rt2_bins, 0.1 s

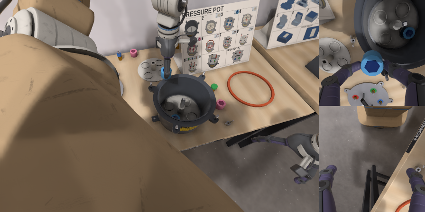R 398 -93 128, 0 0 -100, 0 100 0, 126, tips 0 -74 146, 0 74 147. L 298 354 197, 1 1 -100, -57 -82 -1, 35, tips 0 27 145, 0 -25 146. Base. Head 55 60. Camera 59 57 583, 28 41 -87, 82 -57 0

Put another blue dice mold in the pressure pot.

0 128 128 128 128 128 128 0 128 128 128 128 128 128 127 121 128 128 128 112 214 128 128 128 128 128 128 128 128 128 128 128
